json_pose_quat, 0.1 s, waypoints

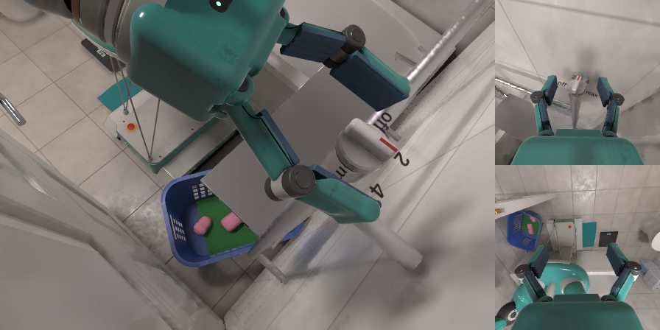R 524 -196 1169, 0 0 -100, 0 -100 0, 96. L 321 732 1432, -32 88 -34, 94 34 0, 70. Camera 437 723 1591, -33 -19 -93, -68 73 9
{"right": {"position": [0.524, -0.196, 1.169], "rotation": [0.000, 1.000, 0.000, -0.001], "gripper": 0.096}, "left": {"position": [0.321, 0.732, 1.432], "rotation": [0.470, -0.468, -0.672, -0.330], "gripper": 0.070}}

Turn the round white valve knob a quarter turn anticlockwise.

{"right": {"position": [0.524, -0.197, 1.169]}, "left": {"position": [0.336, 0.687, 1.453], "rotation": [0.470, -0.467, -0.672, -0.331]}}
